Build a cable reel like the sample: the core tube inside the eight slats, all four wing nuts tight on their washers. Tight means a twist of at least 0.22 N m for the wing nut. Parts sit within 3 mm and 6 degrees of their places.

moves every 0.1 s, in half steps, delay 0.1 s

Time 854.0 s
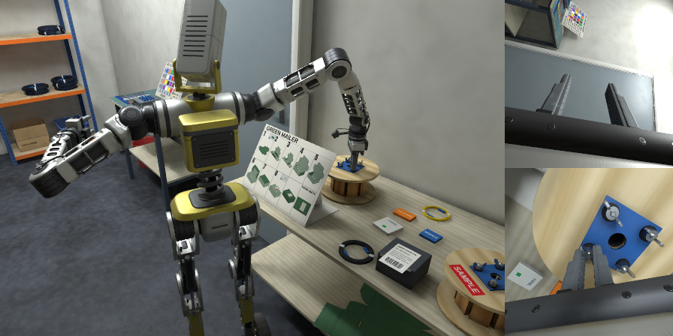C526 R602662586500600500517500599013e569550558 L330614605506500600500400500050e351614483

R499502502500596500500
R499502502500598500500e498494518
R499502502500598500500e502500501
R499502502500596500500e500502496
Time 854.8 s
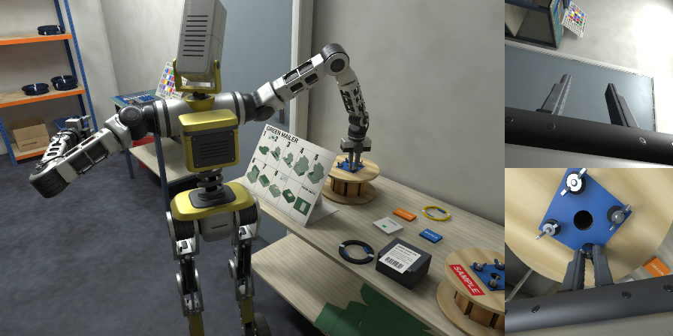C526 R602662586500600500600500497013e569547564 L330614605506500600500400500050e351614483

hold
hold
R499502502500500500530
hold
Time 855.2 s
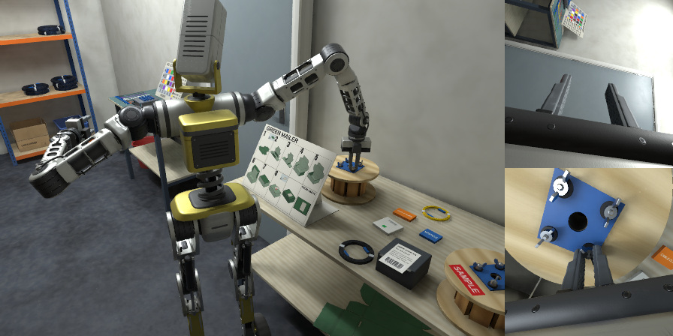C526 R602662586500600500599500488013e568547564 L330614605506500600500400500050e351614483

hold
R501500498500498500500
R501500498500492500500
R501500498500456500500
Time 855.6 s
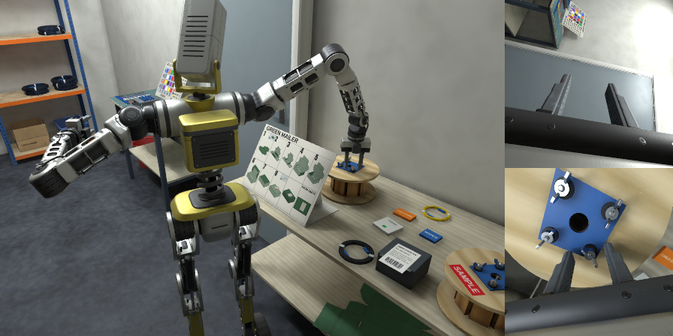C526 R602663587500600500599500488043e569547565 L330614605506500600500400500050e351614483

R500498500500416500500
R500498500500398500500
R500500500500394500500
R500500500500394500500
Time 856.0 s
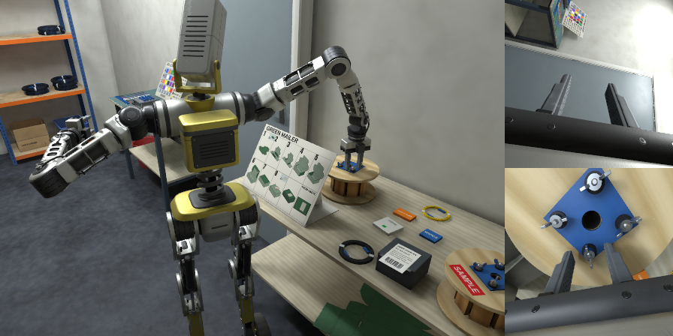C526 R602663587500600500593500538043e569550559 L330614605506500600500400500050e351614483

R501500498500394500500
R501500498500394500500
R502500501500394500500
R502500501500394500500
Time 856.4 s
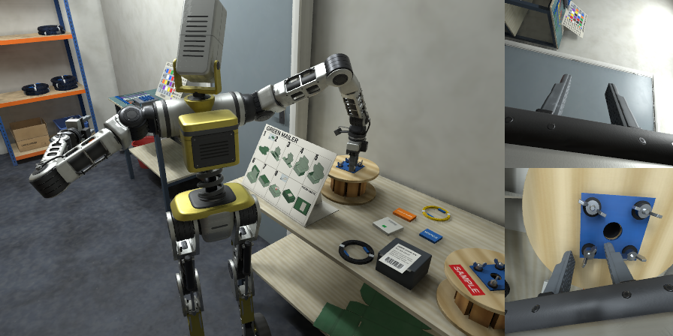C526 R602663586500600500538500592043e570554550 L330614605506500600500400500050e351614483

R500500500500396500500
R500500500500396500500
R499500502500394500500
R500500500500394500500
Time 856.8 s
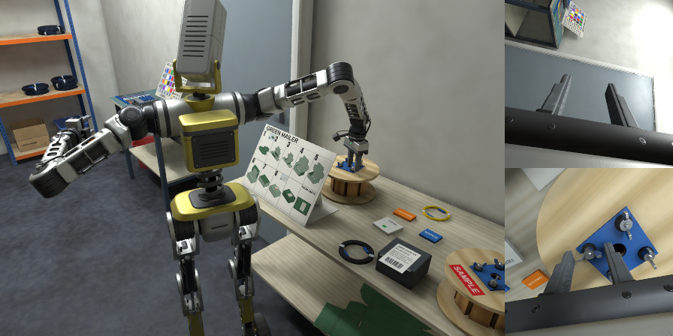C526 R602663586499600500462500593043e570559543 L330614605506500600500400500050e351614483

R500500500500394500500
R500500500500394500500
R499500502500402500500
R499500502500438500500
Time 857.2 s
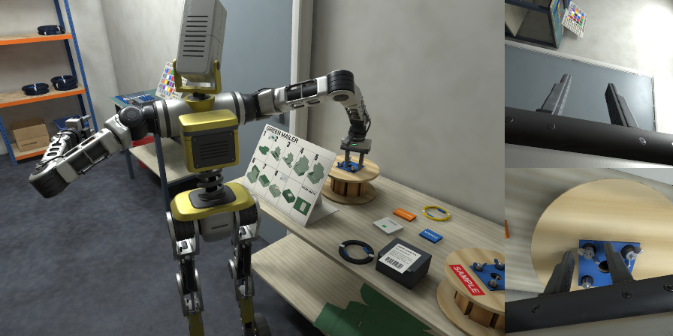C526 R602663586500600500408500539043e570564539 L330614605506500600500400500050e351614483

R500500500500476500500
hold
hold
R500500500500502500460
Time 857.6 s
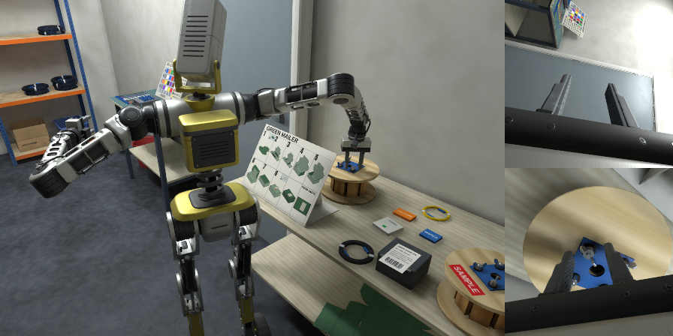C526 R602663587500600500401500511043e570565538 L330614605506500600500400500050e351614483

R500500500500502500460
R500500500500500500467
hold
R500500500500506500500
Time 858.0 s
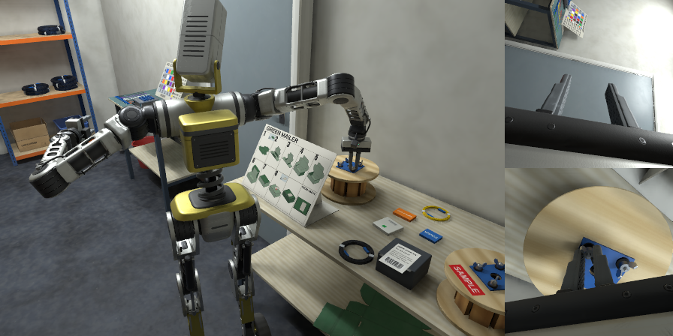C526 R602663587500600500401500512013e570565538 L330614605506500600500400500050e351614483

R500500500500544500500
R500500500500584500500
R498502499500602500500
R498502499500606500500
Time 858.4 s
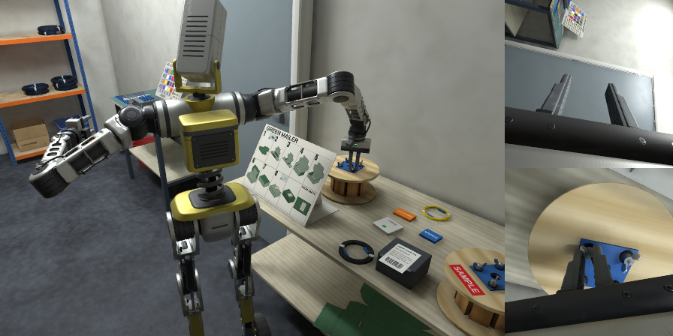C526 R602663587500600500409500542013e570564539 L330614605506500600500400500050e351614483

R500502500500606500500
R499502502499606502500
R499502502499606502500
R499502502500606500500
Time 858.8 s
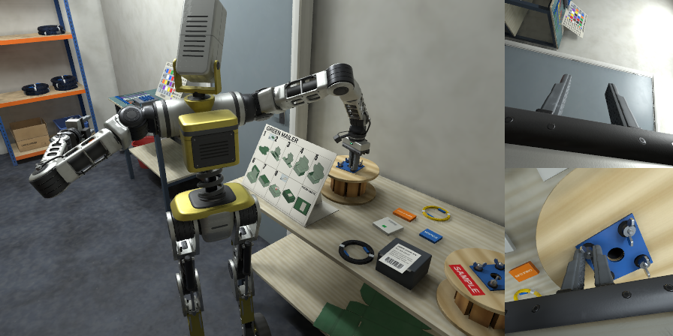C526 R602663586500600500465500594013e570559544 L330614605506500600500400500050e351614483

R500502500500606500500
R500502500500606500500
R499502502500606500500
R499502502500606500500
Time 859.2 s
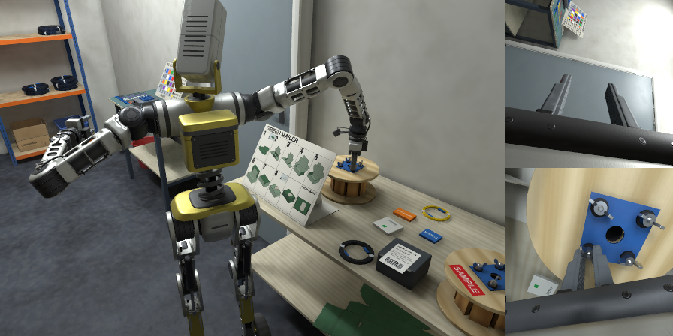C526 R602663586500600500542500591013e570554550 L330614605506500600500400500050e351614483

R499502502500606500500
R499502502500606500500
R499502502500606500500
R499502502500598500500
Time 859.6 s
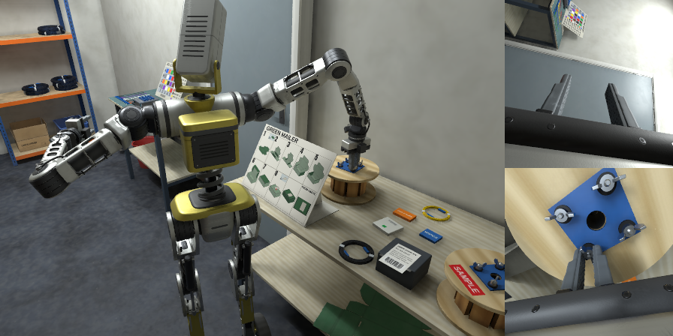C526 R602663586500600500594500535013e569550558 L330614605506500600500400500050e351614483

R499502502500562500500
hold
hold
R499502502500500500500
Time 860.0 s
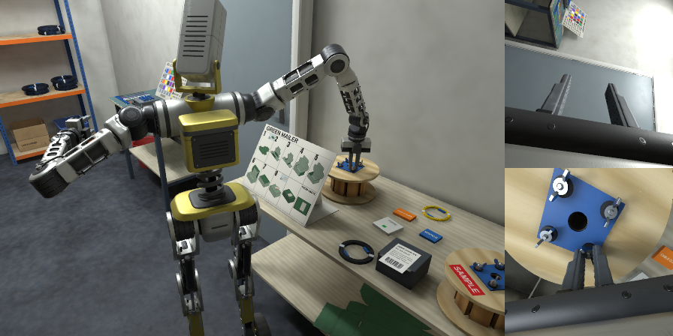C526 R602663586500600500599500488013e569548563 L330614605506500600500400500050e351614483

hold
hold
R499502502500498500530
hold
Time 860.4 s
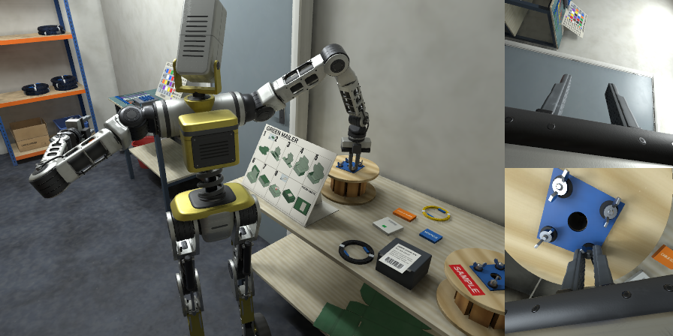C526 R602663586500600500599500487013e569548563 L330614605506500600500400500050e351614483

hold
hold
R501498498500492500500
R503498499500456500500
